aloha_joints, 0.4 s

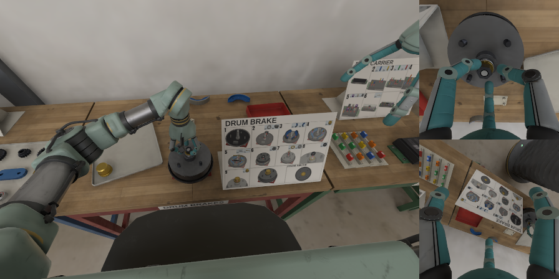R joints -10 122 26 109 -92 111 84, 362 -407 458, 0 0 -100, 0 100 0, 142, tips 0 -82 147, 71 41 147, -71 41 147. L joints 65 18 -71 96 -157 127 147, 482 48 146, -1 -1 -100, -50 87 0, 36, tips 0 24 146, 29 -7 147, -21 -12 146. Torso joints 492. Base. Head -5 52. Camera 101 -10 681, 61 -5 -79, -9 -100 0
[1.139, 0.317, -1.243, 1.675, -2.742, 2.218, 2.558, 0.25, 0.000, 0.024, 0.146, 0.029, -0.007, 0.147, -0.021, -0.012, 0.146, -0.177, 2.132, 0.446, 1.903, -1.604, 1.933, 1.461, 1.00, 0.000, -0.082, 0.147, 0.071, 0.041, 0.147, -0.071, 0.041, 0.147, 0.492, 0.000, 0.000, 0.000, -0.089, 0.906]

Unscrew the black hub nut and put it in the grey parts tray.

[1.182, 0.324, -1.314, 1.681, -2.658, 2.140, 2.281, 0.22, 0.000, 0.024, 0.146, 0.021, -0.001, 0.144, -0.021, -0.012, 0.146, -0.179, 2.132, 0.446, 1.901, -1.604, 1.932, 1.460, 1.00, 0.000, -0.082, 0.147, 0.071, 0.041, 0.147, -0.071, 0.041, 0.147, 0.492, 0.000, 0.000, 0.000, -0.089, 0.905]
